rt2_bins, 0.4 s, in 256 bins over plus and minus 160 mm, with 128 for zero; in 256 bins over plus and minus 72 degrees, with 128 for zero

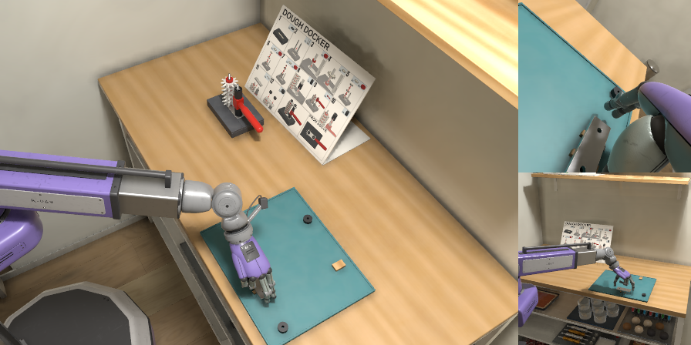R 441 -531 46, 0 0 -100, -25 -97 0, 93, tips 15 -10 122, 24 104 119, 6 105 123, -9 31 78, -18 33 70. Base. Camera 29 -940 1172, 45 44 -78, 70 -71 0

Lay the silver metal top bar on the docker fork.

0 128 128 115 128 128 128 0 128 128 128 128 128 128 128 128 128 128 128 128 128 128 128 128 128 128
